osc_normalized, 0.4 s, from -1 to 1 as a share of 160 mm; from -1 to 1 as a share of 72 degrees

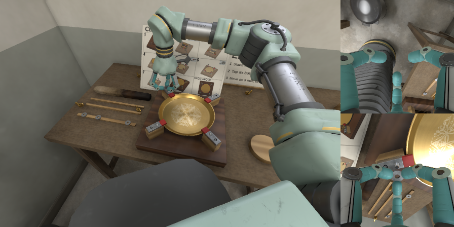R 554 -145 910, -1 -1 -100, -87 49 0, 18, tips 0 -17 132, 15 8 133, -14 8 132. L 423 439 952, 0 -1 -100, 97 26 0, 42, tips 0 29 133, 25 -15 132, -25 -14 133. Base. Head -17 49. Camera 100 -21 1289, 63 -20 -75, -30 -95 0

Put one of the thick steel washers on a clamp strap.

[0.005, -0.068, -0.020, 0.006, -0.001, 0.007, 0.96, 0.000, 0.000, 0.000, 0.000, 0.000, 0.000, 0.000, 0.000, 0.000, 0.000, 0.000, 0.000, 0.000, 0.000, 0.000, 0.41, 0.000, 0.000, 0.000, 0.000, 0.000, 0.000, 0.000, 0.000, 0.000, 0.000, 0.000, 0.000, 0.000, 0.000]
